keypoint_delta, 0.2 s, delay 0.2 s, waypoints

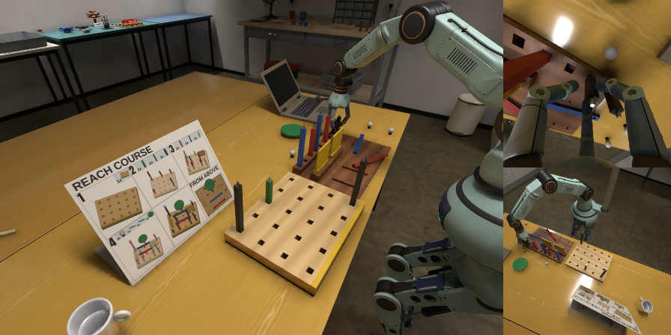R 375 565 1138, 0 100 1, 59 0 81, 31, tips 0 -23 147, 20 11 146, -21 12 147. Base. Camera 1373, -1 58 81, 100 1 0

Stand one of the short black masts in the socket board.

R500500501519500524482500475t500516496i483490495m518490494 B500500500
